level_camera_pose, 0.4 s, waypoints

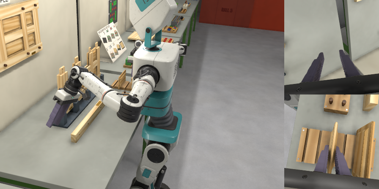R -6 874 1990, -8 94 -33, -97 0 24, 17. L -352 725 1124, -45 88 -18, -32 -34 -88, 47. Base. Camera 939, 3 45 89, 100 -6 0
R498719747492594467403500524017 L412681531455588482468466412047 B500500500

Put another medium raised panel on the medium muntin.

R497690746492594467403500523000
